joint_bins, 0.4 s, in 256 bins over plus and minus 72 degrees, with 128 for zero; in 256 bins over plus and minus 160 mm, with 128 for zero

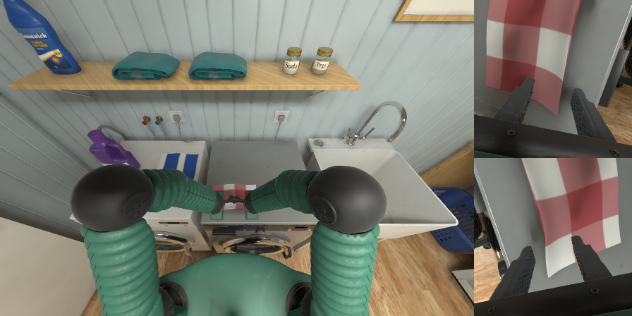R joints -13 24 16 135 -75 15 8, 417 -57 902, 33 1 -94, 94 1 33, 52. L joints -4 23 22 138 -82 16 12, 415 81 902, 33 1 -94, -94 -1 -33, 52. Torso joints 652. Base. Head 0 50. Camera 110 0 1634, 64 0 -77, 0 -100 0

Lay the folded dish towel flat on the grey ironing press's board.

128 133 135 134 72 139 188 100 122 132 128 134 76 137 185 106 128 128 128 128 128 128
